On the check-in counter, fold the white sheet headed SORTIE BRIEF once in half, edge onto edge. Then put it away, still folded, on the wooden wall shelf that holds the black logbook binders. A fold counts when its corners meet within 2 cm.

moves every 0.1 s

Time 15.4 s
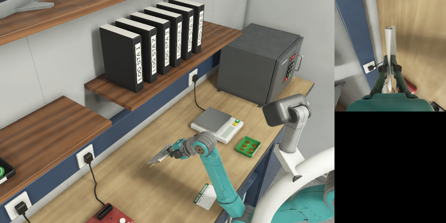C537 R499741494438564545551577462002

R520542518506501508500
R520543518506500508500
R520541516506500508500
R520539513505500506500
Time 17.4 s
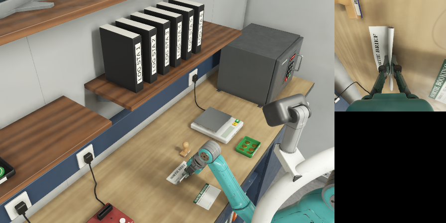C537 R521779500463589527571545446002

R494493504501500502538
R494493504501500502500
R496494503502500502500
R502495498
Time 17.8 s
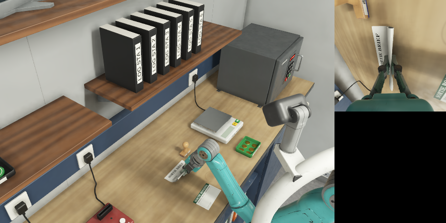C537 R518777502461588528570548447007

R509497493
R513498490
R514499489
R514499489
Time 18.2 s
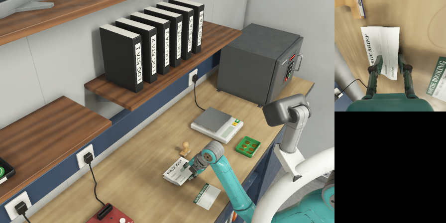C537 R523777499461587529570549448040

R514499489501500501500
R513498490
R512499491
R507499494
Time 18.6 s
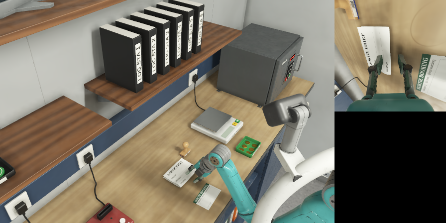C537 R529777494460587530569550448040

hold
R501499499
hold
hold
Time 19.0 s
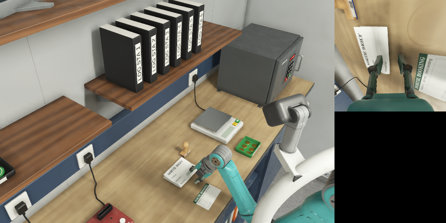C537 R529777494460587530569550448040

hold
hold
R500499499
hold
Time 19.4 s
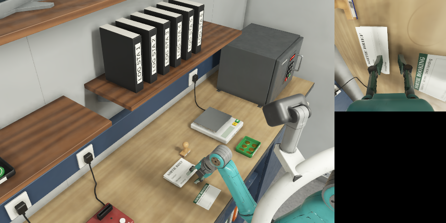C537 R529777494460587530569550448040

hold
hold
R500491499503500504500
R498483498506500508480
R493486493507501510500
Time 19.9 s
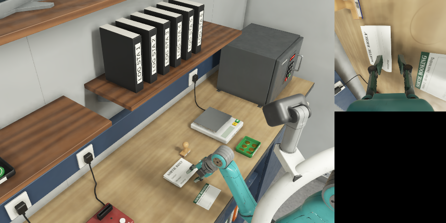C537 R529773494455583533566556450040

R487493488508502511460
R485497486509501511500
R484499486509501511500
R484506487508501511500
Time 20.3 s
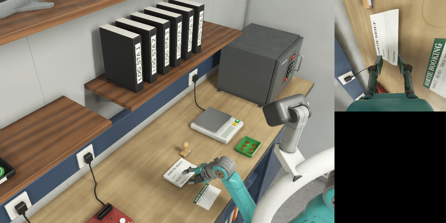C537 R522772489443570544555572457037

R486513490507500509500
R492518494504500505500
R498520497
R501512499
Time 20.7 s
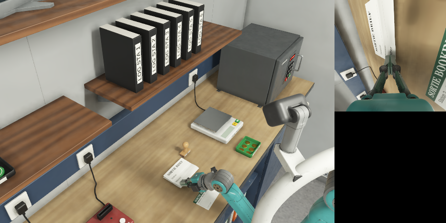C537 R518779486438562548549578461000

R501502499
R501494499
R503486502
R511484513
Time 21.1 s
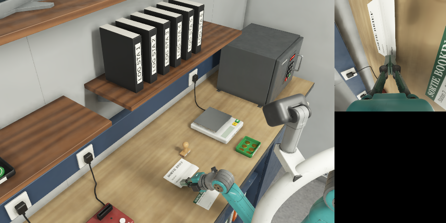C537 R518777486438562548548579462000

R520488525
R525493530
R525497530
R525502530
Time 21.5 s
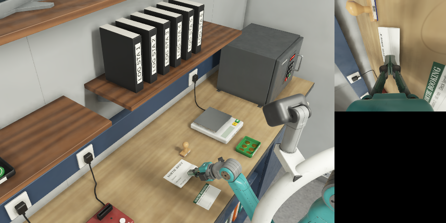C537 R528774499438562548549579462000

R523507528
R514513517
R505516504
R501511499
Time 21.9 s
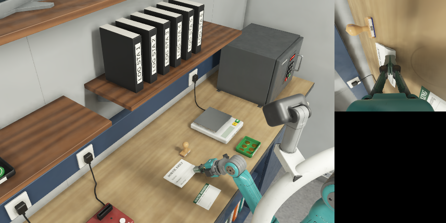C537 R534780507438562548548579462000

R501502499
R500494499
R499486497500499500500
R491485490502497502500
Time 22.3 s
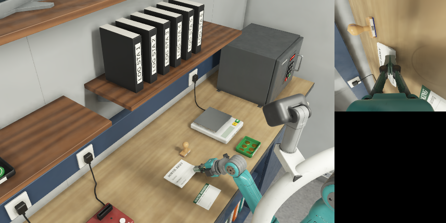C537 R534777507437561548548579462000

R483489483503495504500
R480491479503493505500
R481493480503493504500
R488495487502496503500
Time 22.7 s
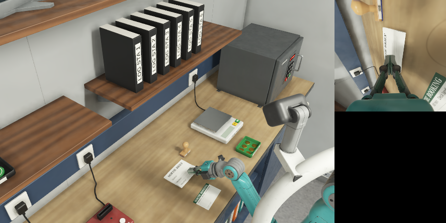C537 R526773499430556545547583470000

hold
hold
hold
R496508505500498501500
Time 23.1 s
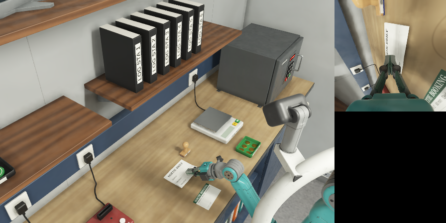C537 R524773498428554544546584471000

R491516510501496501500
R493516507501497501500
R498512501
R501506499
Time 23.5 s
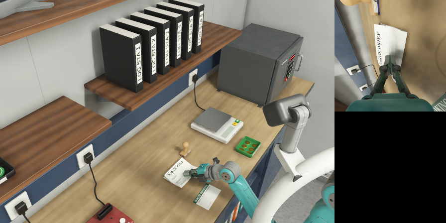C537 R522780501426553542546585474000

R503503498
R510502497
R519502496
R527503499
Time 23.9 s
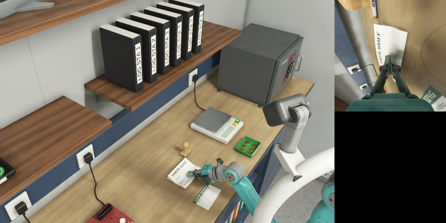C537 R527780500426552542545585474000

R531503504
R530503514
R527503524
R526503528
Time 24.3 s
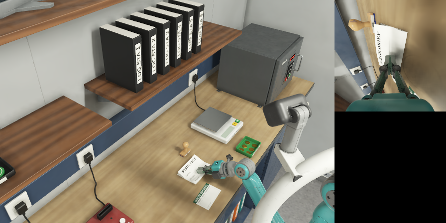C537 R539780508425552542545585474000

R525503528
R526503525
R529503520
R533503509
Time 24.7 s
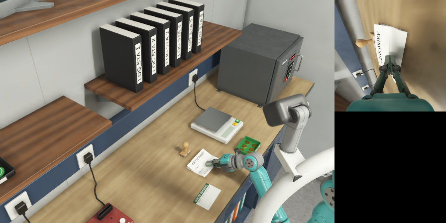C537 R551780517426552542545585474000

R536503498
R537503493
R538503492
R538503492
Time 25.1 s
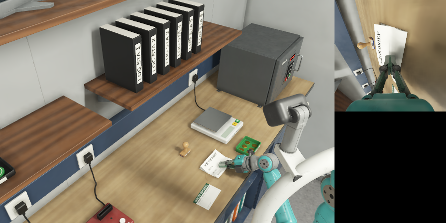C537 R567780515426552542545585474000

R538503492
R538503492
R537503492
R531503493
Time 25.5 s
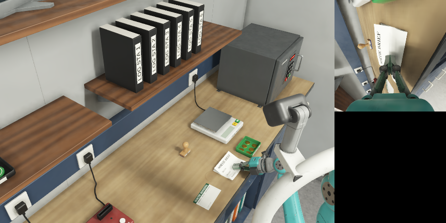C537 R583780512426552542545586474000

R524503494
R514503496
hold
hold
R501503499
